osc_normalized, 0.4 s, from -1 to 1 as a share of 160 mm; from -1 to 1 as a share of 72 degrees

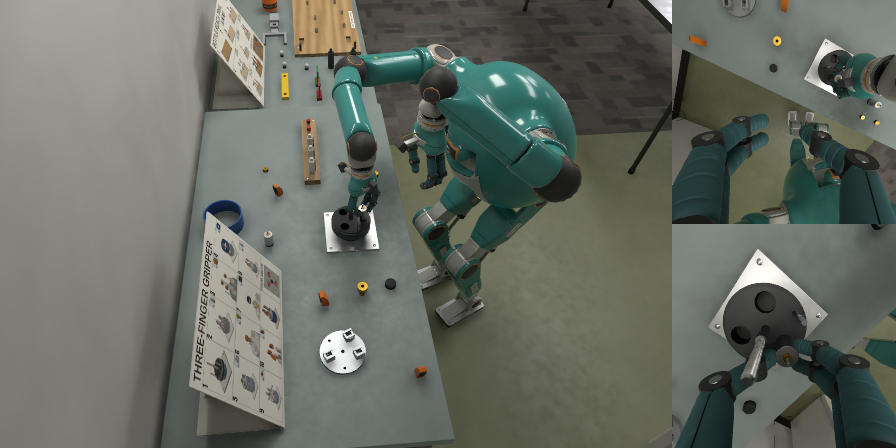R 513 61 98, -6 0 -100, -94 -34 5, 14, tips 0 -15 144, 12 18 145, -12 15 145. L 458 218 345, 0 0 -100, 0 -100 0, 33, tips 0 26 145, 12 -25 147, -12 -25 147. Base. Camera 1008 862 1153, -29 -57 -77, -89 46 0

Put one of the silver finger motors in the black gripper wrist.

[0.000, 0.000, -0.071, 0.000, 0.000, 0.000, 0.99, 0.000, 0.000, 0.000, 0.000, 0.000, 0.000, 0.000, 0.000, 0.000, 0.000, 0.000, 0.000, 0.000, 0.000, 0.000, 0.47, 0.000, 0.000, 0.000, 0.000, 0.000, 0.000, 0.000, 0.000, 0.000, 0.000, 0.000, 0.000]
